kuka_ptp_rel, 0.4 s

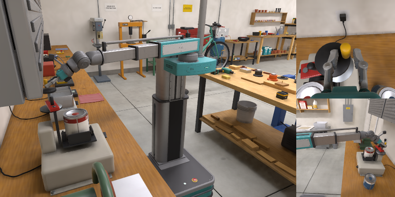R joints 73 149 189 -25 -36 30, 286 -948 386, -1 -85 -53, -100 0 0, 27. Torso joints 889. Camera 1369 -914 699, -85 38 -37, 41 91 0

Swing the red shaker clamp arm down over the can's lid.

PTP_REL {A1 0.18, A2 4.9, A3 4.8, A4 0.26, A5 0.06, A6 -0.31}
GRIP(26.8)
